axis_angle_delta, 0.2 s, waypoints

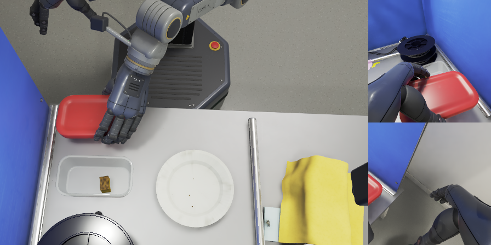R 352 -242 189, 7 9 -99, 13 -99 -8, 96, tips 15 -12 123, 21 106 124, 4 106 125, -13 107 122, -28 104 102. L 528 -165 122, 6 -47 -88, -100 1 -8, 93, tips 15 9 124, 21 -100 125, 4 -100 125, -13 -100 122, -28 -103 103. Camera 848 -49 877, -38 7 -92, -1 100 8

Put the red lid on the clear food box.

right position: 0.0 0.0 0.0; rotation: -0.25 -0.96 -0.09 0.1
left position: 5.0 0.0 0.0; rotation: -0.98 0.12 0.17 0.1; gripper: 8.0; thumb: -0.1 -0.3 0.0; index: 0.0 0.3 0.1; middle: 0.1 0.0 0.0; ring: 0.0 0.1 0.0; little: 0.0 -0.2 -0.1
